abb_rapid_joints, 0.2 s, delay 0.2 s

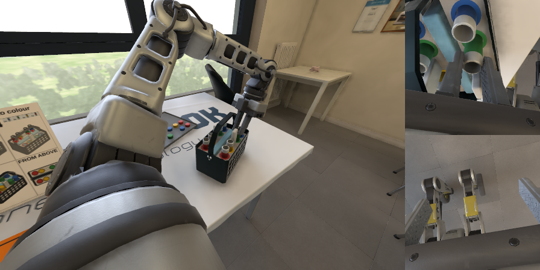R joints 107 49 -70 112 -65 115 -109, 351 -198 1047, 0 0 -100, 0 -100 0, 110. L joints -45 137 26 84 -49 85 11, 427 363 908, -29 0 -96, -5 -100 1, 23. Torso joints 302. Base. Head 58 36. Camera 87 74 1191, 43 69 -59, 85 -53 0
T_ROB_R: MoveAbsJ [107.3,48.9,-69.9,111.7,-65.1,115.3,-109.5], vmax, fine, tool0;
T_ROB_R: g_MoveTo 110.0;
T_ROB_L: MoveAbsJ [-44.9,137.0,26.0,83.8,-48.7,85.0,11.1], vmax, fine, tool0;
T_ROB_L: g_MoveTo 22.6;
Set_torso [302.5];
Set_base [0.0,0.0,0.0];
Set_head [58.0,35.9];

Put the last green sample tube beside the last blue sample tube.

T_ROB_L: MoveAbsJ [-46.1,137.0,25.8,84.3,-49.1,83.2,11.3], vmax, fine, tool0;
T_ROB_L: g_MoveTo 0.0;
Set_head [57.9,35.9];
